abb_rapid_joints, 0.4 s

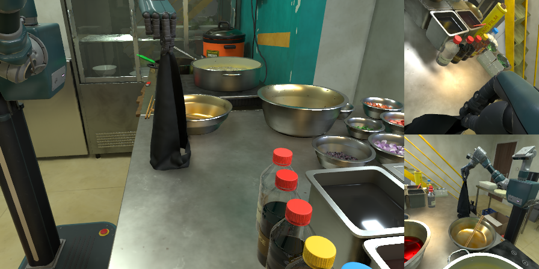R joints -31 137 55 108 98 -107 116, 471 -243 1142, 0 0 -100, 35 -94 0, 0, tips 15 39 125, 24 48 125, 6 48 126, -10 43 56, -22 42 51. Torso joints 613. Camera 473 -988 1253, 10 90 -43, 99 -12 0
MoveAbsJ [-30.8,136.8,54.6,107.6,97.6,-106.7,115.8], vmax, fine, tool0;
g_MoveTo 0.0;
Set_thumb [14.9,39.3,125.3];
Set_index [24.1,48.4,125.1];
Set_middle [6.2,47.8,126.0];
Set_ring [-9.8,42.7,55.6];
Set_little [-22.0,42.1,50.7];
Set_torso [613.2];

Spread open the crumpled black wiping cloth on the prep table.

MoveAbsJ [-33.0,127.6,47.4,114.5,88.1,-101.0,116.2], vmax, fine, tool0;
Set_thumb [20.9,81.8,100.8];
Set_index [17.1,29.0,115.8];
Set_middle [3.3,28.2,112.8];
Set_ring [-9.9,42.9,55.4];
Set_little [-21.7,42.1,50.7];
